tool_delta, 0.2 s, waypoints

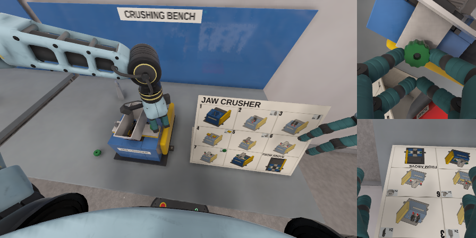R 387 271 123, 0 100 0, -100 0 9, 112, tips 19 -66 131, 19 66 131, -19 66 131, -19 -66 131. L -72 354 248, 0 100 1, -39 -1 92, 23, tips 18 20 131, 19 -19 132, -19 -7 128, -19 7 128. Camera 542, 0 80 61, 100 0 0

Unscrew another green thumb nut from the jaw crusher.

R500500500t500500500i500500500r500500500 L500503500500500483486t500495499i500508497m500496501r500503501
